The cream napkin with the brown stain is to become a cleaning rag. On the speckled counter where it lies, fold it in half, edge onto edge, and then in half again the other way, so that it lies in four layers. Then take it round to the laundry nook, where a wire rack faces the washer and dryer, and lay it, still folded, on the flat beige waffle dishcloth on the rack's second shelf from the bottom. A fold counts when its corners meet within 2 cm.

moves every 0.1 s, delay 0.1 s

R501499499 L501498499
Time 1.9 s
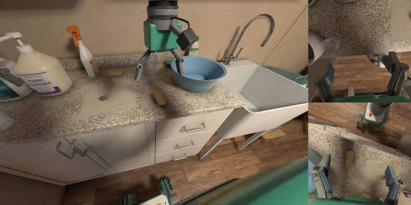C544 R508543319500600500405500468116e587466298 L382550313500600500595500532116e413462241 E481545

R501496499 L501496499
R501489499e499492501 L501489499e499493503
R500480499e499483501 L501480499e499484503
R500474499e499479501 L501474499e499479502
R501474499e499479501 L501474499e500480502
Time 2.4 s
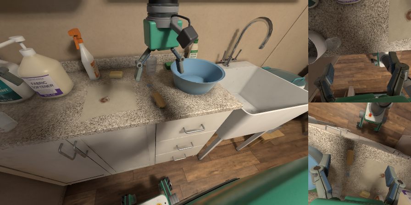C544 R508542319500600500405500468116e588467298 L383549313500600500595500532116e414462240 E481545

R501477499e499480502 L500477499e499481503
R501484499e498481504 L500483499e498482505
R501493499e498489504 Le498490505
L501498499
hold
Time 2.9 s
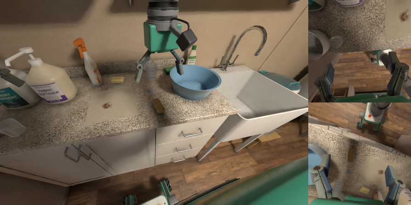C544 R508544319500600500405500468116e587466298 L382550313500600500595500532116e413462241 E481545

hold
hold
R498500504500492500460 L510499503500507500460
R495502509500485500460 L518500508500514500460
R494504512500482500460 L521501511500516500460
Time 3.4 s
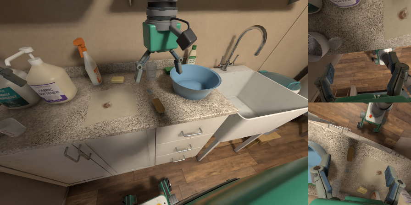C544 R507544321500600500408500461115e587467300 L385550314500600500597500525116e414462241 E481545

R495505512500481500460 L522502511500516500500
R495505512500482500460 L522503509501516500500
R495506511501482501467e495514517 L521503508501516500460
R494506511501482501500e495515517 L521503509500516500460
R494507511500482500500 L521504510500516500500
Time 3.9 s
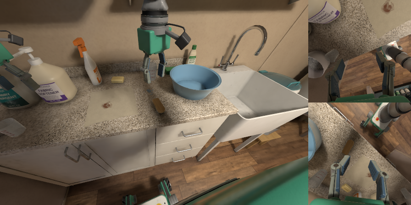C544 R504547327500600500427500432043e584472307 L396552320500600500600500495076e415463243 E481545

R494507511500482500500 L521505510500516500500
R494508511500482500500 L521505509500516500500
R494508511501482500500 L521505508500516500500
R494509511501482500500 L521506509501516500500
R494509511500482501500 L521506509501516500500
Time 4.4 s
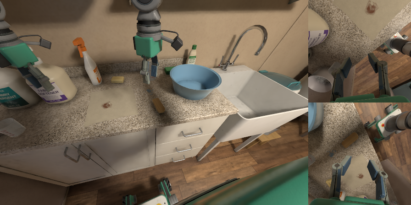C544 R500552334500600500455500411043e581479313 L407556325500600500593500464044e416465248 E481545

R494510511500482501500e494517514 L521507509500516500500
R494510511500482500500e494517514 L521507510500516500500
R495511511501482500500e492516513 L521508510500516499500
R494512511501482500500 L520510509500516499500
R494514510500482500500 L520511508501516500500
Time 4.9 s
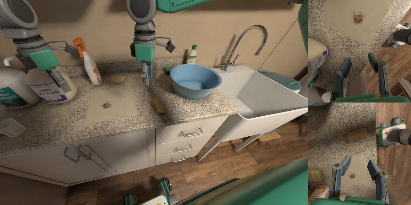C544 R497559341500600500488500401043e578486320 L419561331500600500578500438044e417468253 E481545

R493514511500482500500 L521511509501516500500
R494514511501482500500 L521512509500516500500
R494515511501482501500 L521513509500516500500
R494516510500482501500 L520513509501516500500
R494516511500482500500e491520511 L521514509501516500500
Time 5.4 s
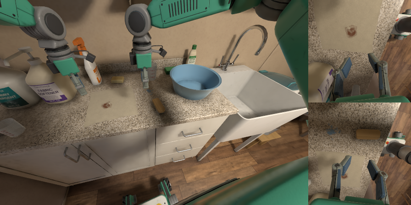C544 R493567347500600500522500402043e574493325 L430568336500600500556500417044e420474260 E481545

R494515510501483500500e491519510 L519514508500515500500
R496509506501490500500 L511508505500509500500
L504501501
R500498498
R500498498500500500500
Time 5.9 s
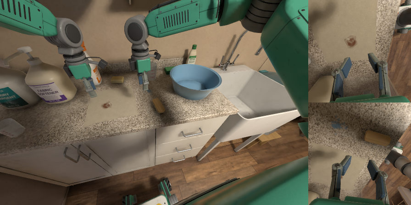C544 R491573351500600500541500409043e571500328 L437573340499600500541500409044e422478265 E481545

hold
hold
hold
hold
R500498497 L499498497
R500497497 L499497497
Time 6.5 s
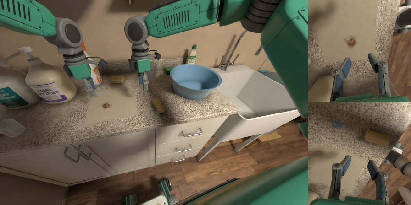C544 R491573351500600500541500409043e571500328 L436573340499600500541500409044e422478265 E481545

hold
R500497498 L500498498
hold
hold
B500502499
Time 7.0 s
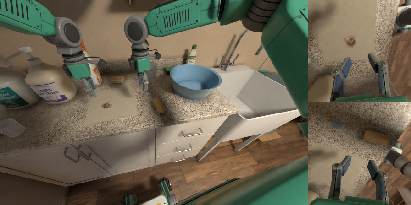C544 R491573350500600500541500409043e571499328 L436573339500600500541500409044e421478265 E481545

B501511495
B502526487
B503541480
B504551476
B505556474
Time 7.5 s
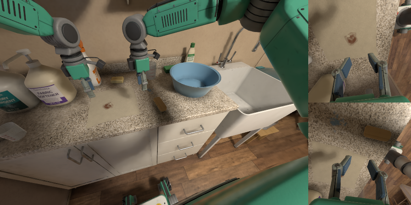C545 R489573350499600500541500409043e568499328 L434573338499600500541500409044e419478263 E481545

B504553474
B503544478
B503530484
B502514492
hold
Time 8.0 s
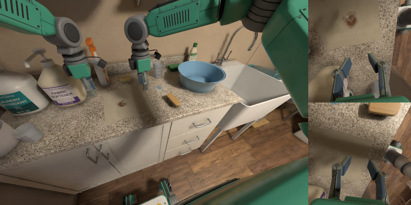C544 R492572351501600500541500409043e575499329 L437573340501600501541500409044e426478266 E481545

hold
hold
hold
hold
hold
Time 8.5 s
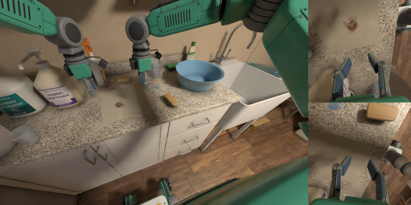C544 R491573351499600500541500409043e571499328 L436573339499600500541501409044e421478265 E481545

hold
hold
hold
B500500500
E512498
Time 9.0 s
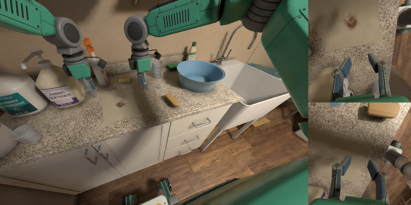C544 R491573350500600500541500409043e571499328 L436573339500600500541500409044e422478265 E481545

E536495
E561492
E572490
E560492
hold
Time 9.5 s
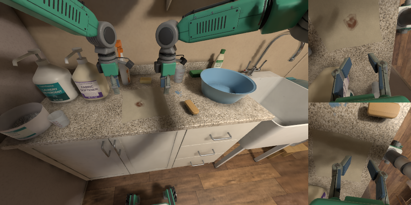C542 R521573350500600500517500402043e593500308 L465573352500600500518500402044e432478283 E495543

hold
hold
hold
hold
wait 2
R503508519 L502507506
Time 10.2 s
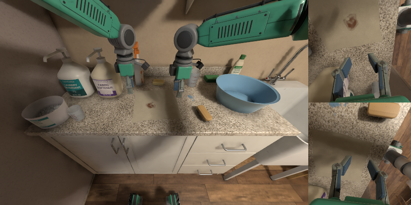C542 R531573348500600500509500400043e599500300 L476574355500600500509500400044e437479289 E500542

R507517538 L505517514
R508525542 L506525517
R506528534e486529515 L505527513
R504529522e489528513 L504528507500500499500
R502531512e491525510 L503530503
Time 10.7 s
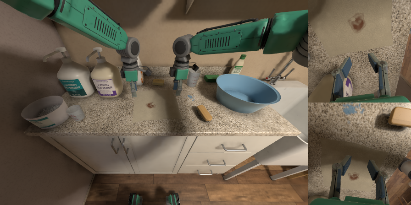C542 R534585365500600499509499400043e594510305 L478585361500600500509500400044e441487295 E500542

R501536506e494524508 L500535501
R500538501e495523507 L499537499
R499528499e496518505 L499528498
R499516498 L500516498
R500507498 L500507498
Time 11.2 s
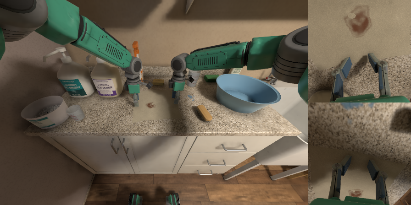C542 R535603367500600500509500400043e591521309 L479603362500600499509499400044e443497301 E500542

R500503498 L499504498
L499501499
R499499499
hold
hold
R500500499 L499500499
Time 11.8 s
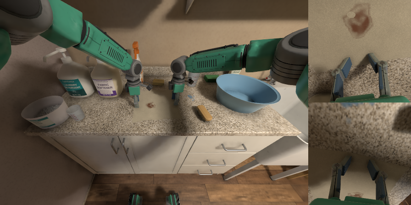C542 R535605367500600500509500400043e591522310 L479605362500600500509500400044e444499303 E500542

R500501499 L499501499
L499501499
hold
R499500499
hold
R499500499500499500490 L499500499500500500490
R499500499500499500490 L499500499500500500490
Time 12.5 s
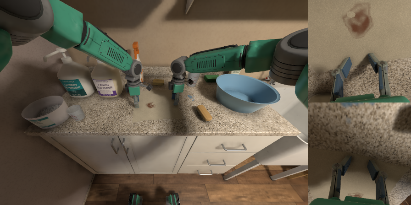C542 R535605368500600500509500400043e591522310 L479605362500600500509500400044e444499303 E500542

R500500498500500500490 L499500499500500500490
hold
R499500499500500500490 L499501499500500500490
R499500499500500500490 L499501499500500500490
R499500499500500500490 L499501499500500500490
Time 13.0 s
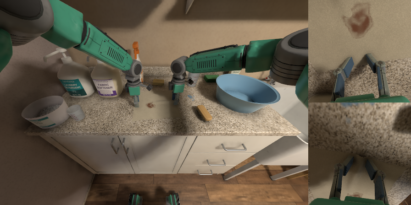C542 R535605368500600500510500400033e591522310 L479605362500600500509500400033e444500303 E500542

R500500499500500500490 L499500499500500500490
L499500499500500500490
R499500499500500500490 L500501499500500500490
R499500499500500500490 L500500499500500500493
R500500499500500500490 L499500498500500500493
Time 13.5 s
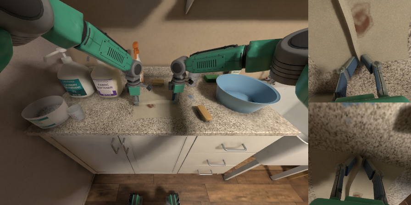C542 R535605368500600500510500400023e591522310 L479605362500600500509500400014e444500303 E500542

L499500499500500500493
hold
R499500499500500500493
R499500499500500500493
L499499499500500500495
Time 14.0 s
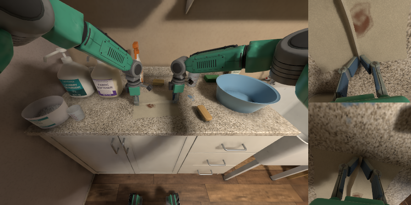C542 R535605368500600500510500400003e591522310 L479605362500600500509500400004e444500303 E500542

hold
hold
hold
hold
hold
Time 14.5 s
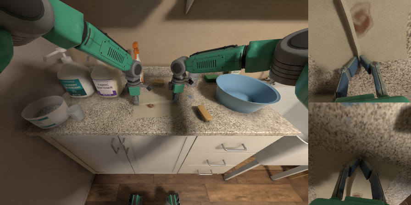C542 R535605368500600500510500400003e591522310 L479605362500600500509500400003e444500303 E500542

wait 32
L500500499
hold
hold
hold
R500489499 L499490499
R500478499 L499479499
R499471499 L500471499
R499470498 L500471498
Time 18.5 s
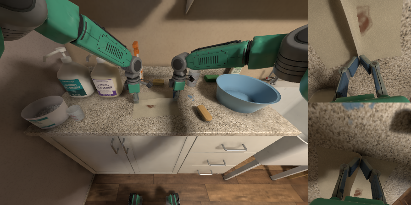C542 R535600367499600500510500400003e592520309 L479600362500600500509500400003e443497301 E500542

R499469499e499491498 L499470499
R500469500e499492498 L499469499
R500468500e497491498 L499468500
R499466500e496490497 L499467500
R499464500e494489498 L499464501
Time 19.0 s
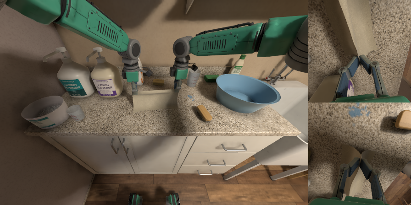C542 R535584368500600500510500400003e592512307 L479584363500600500509500400003e442489297 E500542

R499466501e493490498 L499466502
R499478501e494495499 L499478501
R499492499e495501501
Re496503502
hold
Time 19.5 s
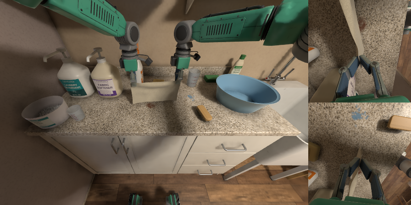C542 R535573369499600500510500400003e591507305 L479573364500600500509500400003e441485294 E500542

hold
hold
L500498498
hold
hold
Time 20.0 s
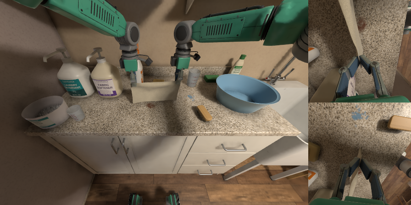C542 R535573369500600500510500400003e591507305 L479573363500600500509500400003e441485294 E500542

hold
hold
hold
hold
hold
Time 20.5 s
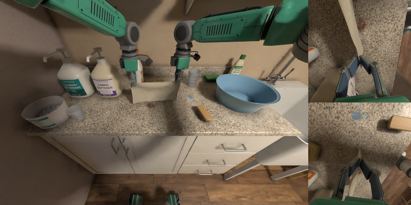C542 R535573369500600500510500400003e591507305 L479573363500600500509500400003e441485294 E500542

hold
Le494506505
Le484511510
L499499498e478515513
Le477518513
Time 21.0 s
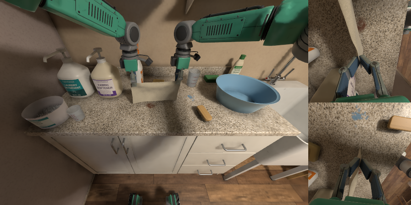C542 R535573369499600500510500400003e591507305 L479573363500600500509500400003e437486295 E500542

Le477520513
Le478522514
Le480524514
Le482525513
R500502498503500500500 L499502498503500500500e485518508
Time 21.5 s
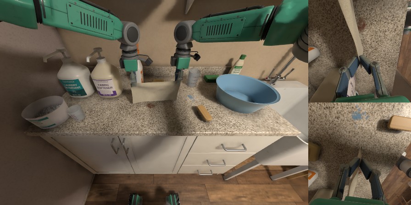C542 R535573369500600500510500400003e591507305 L479573363500600500509500400003e424495301 E500542

R500506496509500500500 L500507496509499501500e490503500
R501510493513501501500 L501510493513500501500
R502511490514501502500 L501511490514500501500
R502514487514500501500 L501514487514500501500
R501517485515500501500e515495493 L501517485515500502500
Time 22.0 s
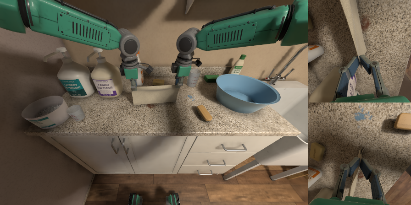C542 R535578366498598519509519402003e598504302 L479578361498598519510519402003e419495300 E500542

R501519482515500502500 L502519481515500502500
R502520478515499502500 L503519478515500501500e519484491
R503520476514499501500 L502520476514500501500e524486492
R502521475512500501500 L502521475512500501500e528490494
R502520475511500501500 L502521475511500501500e528495497
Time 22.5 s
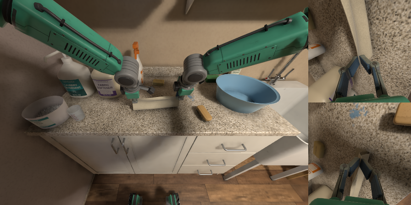C542 R536590356496589545509545411003e604499298 L480590350496589545509545411003e426485294 E500542

R502520476510500501500 L502519476510500501500e524502500
R502517477508500501500 L502516476508500501500e522504501
R501514478506500501500 L501514477506500501500e521505502
R501510479504500501500 L501511479505499500500e516505503
R501509480503500500500 L501509480503499500500e510507505
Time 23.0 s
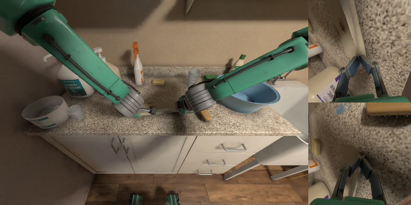C542 R537600343494581558508558419003e605503299 L481600338494581558507558419003e439484293 E500542

R500506485 L501506485502500500500e506506504
R499502492 L500502493
hold
hold
hold
hold
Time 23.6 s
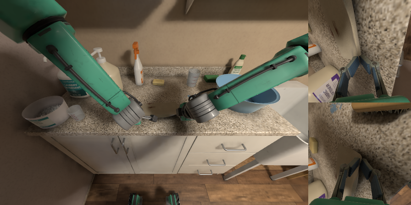C542 R538602338494580559508560420003e606505300 L482602333494580560508560420003e443485294 E500542

L498499499
R499499500
hold
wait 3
R499498499501500500530 L499498499500500500531
hold
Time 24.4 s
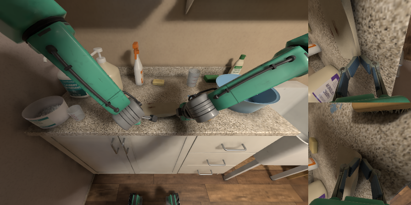C542 R538602339494580560508560420003e606505301 L481602333494580560508560420003e442485294 E500542

R500498498
hold
hold
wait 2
R499497498 L499498498
L499497498
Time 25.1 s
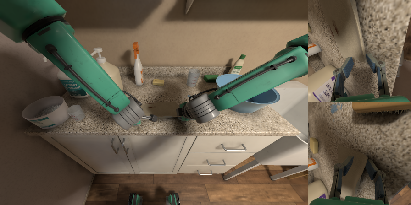C542 R538602339494580560508560421034e606505300 L482602333494580560508560420034e442485294 E500542

R499496497 L499496497
R499495496 L499495496
R499494495 L500494495
R500490493498500500500 L500490493499500500500
R500482489496500500500 L501484490496500499500
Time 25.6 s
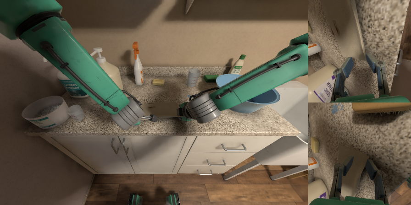C542 R538601337494580560508560421034e606504300 L482601332494580560508560420034e442484293 E500542

R500477487494501499500e506482488 L500478488494500499500
R500476487492500499500 L499476487492500499500
R499480491490499499514 L499477489491500499500
R497487496490498498500 L499481493491499498500
R496492500490497497500 L496485495492497498500
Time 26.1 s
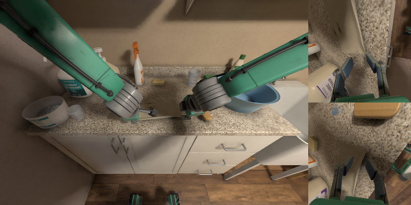C542 R538590332495587550509550414034e609494293 L482590326495586550508550414034e437474285 E500542

R494494502490495497500 L492487496492494497500
R493494503490492497500 L490488495492492496500
R491494503490490497500 L488488495492491496500
R490494504490488496500 L486488495493490496500
R489495505490487496500 L485489495493488495500
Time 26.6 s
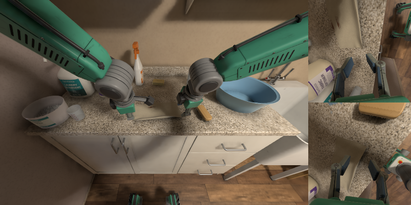C542 R535587333495595532522532408048e607492293 L478583324496593536521536409034e425472282 E500542

R488496505490485496500 L483490495493486495500e471505501
R487496506490484496500e492516514 L482490495493486495500
R487496506491484496500e490517514 L482491495494486495500
R487497506492483496500 L482491496494485495500
R487497506493483497500 L482491495495484496500
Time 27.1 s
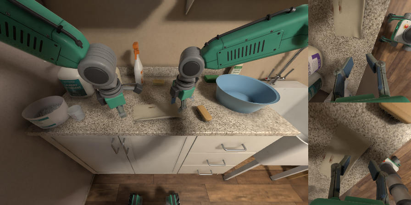C542 R529586337496599512548512413048e603499298 L470578322498597523546521414034e411473280 E500542

R487497507494483497500 L483491495496484496500
R488498506495483497500 L484491496497485497500
R488498506497484498500 L484491497497486498500
R489498507498485499500 L485491497498486498500
R489499506499485500500 L485490498499486499500
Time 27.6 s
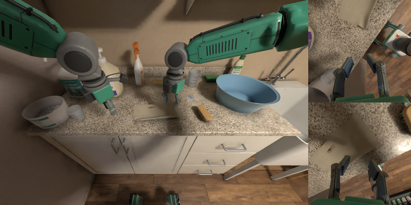C542 R523585341500600500574500433048e594504303 L461574320499599515570511430034e401472275 E500542

R489500506500485500500e489512507 L485491500499486500500e492500494
R489500507500484500500e487513507 L486491502498485501500e495501497
R489501507499484499500e486512507 L485492504498485502500e499499498
R488501507500483500500 L485491505498484503500e502498499
R487502507500483500500 L485491506498484503500
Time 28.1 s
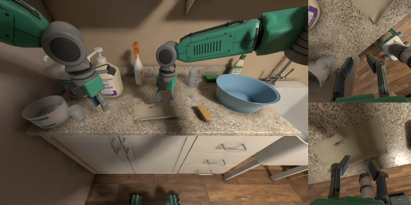C542 R516585345501600498590498457048e588509307 L452570321496599512587509451034e398471270 E500542

R488502507500483500500 L484492508498484504500
R488503507500483500500 L484492509498483505500
R488503508501482501500 L484492510498482505500
R487504508501481501500 L484493510499482505500
R487504508502481502500 L483493510499482506500
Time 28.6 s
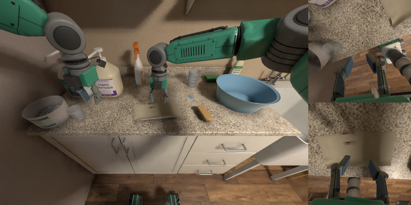C542 R509588350502600498599498489048e580514309 L443566326486599505597515481034e401469270 E500542

R490502505502486502500 L487494507499486505500
R496500502501494501500 L495496503
L500498499500499501500
R502499498500500500500
R502499498
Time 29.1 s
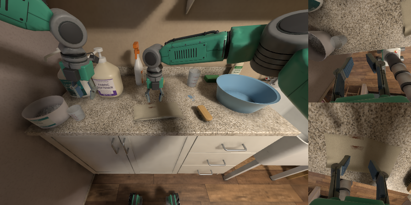C542 R504589353500600500600500509048e576516310 L438564330480598500598520500034e404468270 E500542

hold
hold
R502498499 L503498499
R503498499 L504498499
Le499504505
hold
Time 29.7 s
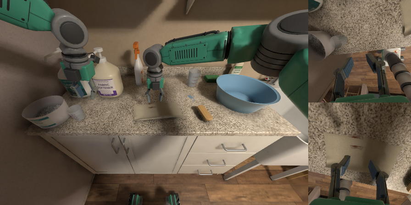C542 R505589352500600500600500509048e577516310 L438564330480598500598520499034e405468271 E500542

hold
R487504489500498500500e490507502
R474509479500497500500e481509502
R472513475500497500500e480508501
R478513477e484507501
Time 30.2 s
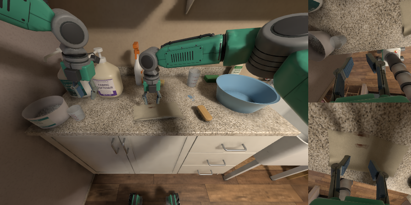C542 R499592348500600500599500512048e573518310 L438564330480598500598520499034e404468271 E500542

R486515478501499500500e490507501
R493516479501499501500
R499517478
R503517480
R503514485
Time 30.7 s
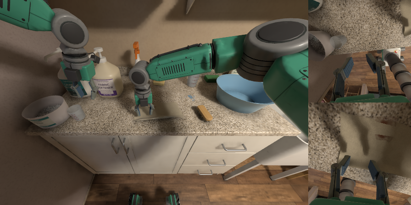C542 R492601337500600501599500514048e569520311 L438564330480598500598520499034e405468271 E500542

R502509490
R502504494
R502499498
R501490503
R502480507
